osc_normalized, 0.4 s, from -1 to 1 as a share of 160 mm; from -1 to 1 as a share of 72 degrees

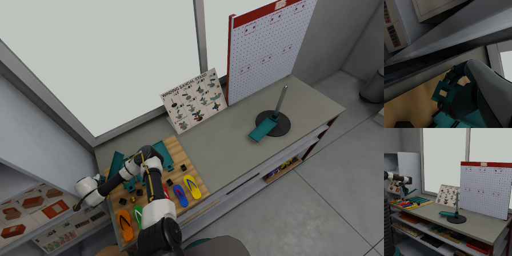R 333 -598 73, -37 -1 -93, 61 -76 -23, 34, tips 15 21 124, 24 70 125, 7 70 125, -10 42 56, -22 42 51. Base. Camera -109 -75 1025, -10 -60 -79, -94 32 -12

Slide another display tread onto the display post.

[0.053, 0.212, 0.041, -0.098, -0.189, -0.221, 0.61, 0.000, 0.000, 0.000, 0.000, 0.000, 0.000, 0.000, 0.000, 0.000, 0.000, 0.000, 0.000, 0.000, 0.000, 0.000, 0.000, 0.000, 0.000]
